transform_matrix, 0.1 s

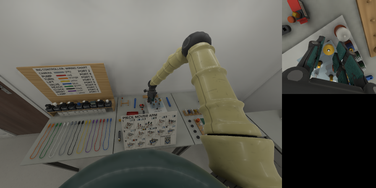R 798 -175 71, 0 -1 -100, 73 -68 0, 31. Base. Head -5 45. Camera 131 -8 853, 70 -6 -71, -9 -100 0
matrix: 0.683 0.731 -0.004 0.798 0.731 -0.683 -0.006 -0.175 -0.007 0.001 -1.000 0.071; gripper: 0.031
base: 0.000 0.000 0.000
head: -0.089 0.785

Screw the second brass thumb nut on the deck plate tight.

matrix: 0.682 0.731 -0.004 0.798 0.731 -0.682 -0.005 -0.175 -0.007 0.001 -1.000 0.071; gripper: 0.017
